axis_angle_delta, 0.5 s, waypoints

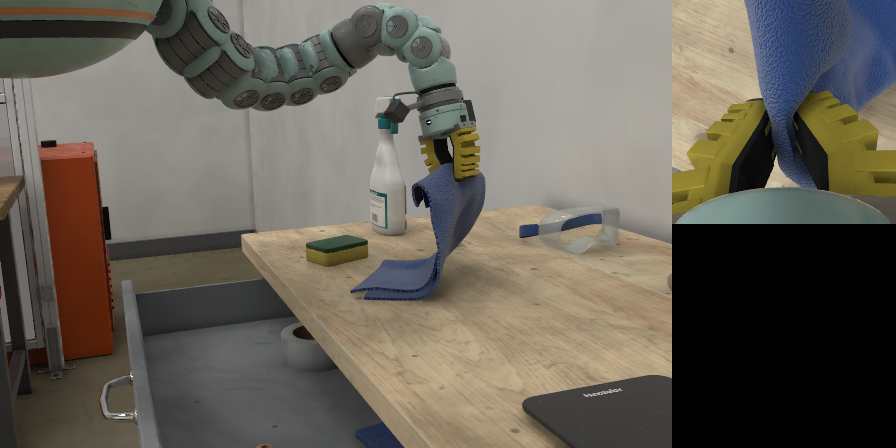R 425 -373 1071, -10 -27 -96, 30 91 -29, 5. Camera -608 -718 1233, 86 46 -21, 46 -89 -3

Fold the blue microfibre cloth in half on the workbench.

position: -6.0 -4.5 -1.0; rotation: -0.03 0.01 -1.00 18.3; gripper: 0.5
